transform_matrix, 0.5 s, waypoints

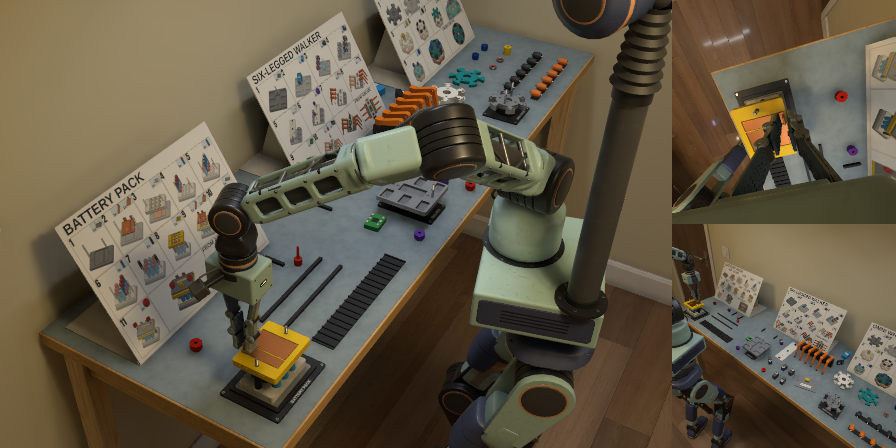R 472 306 106, 0 0 -100, 97 -26 0, 12. Base. Camera 46 1272 1173, 21 -76 -61, -96 -27 1
matrix: 0.260 0.966 0.000 0.472 0.966 -0.260 0.003 0.306 0.002 -0.001 -1.000 0.106; gripper: 0.012
base: 0.000 0.000 0.000

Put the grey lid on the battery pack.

matrix: 0.365 0.931 -0.004 0.462 0.931 -0.365 0.002 0.269 0.000 -0.004 -1.000 0.163; gripper: 0.030
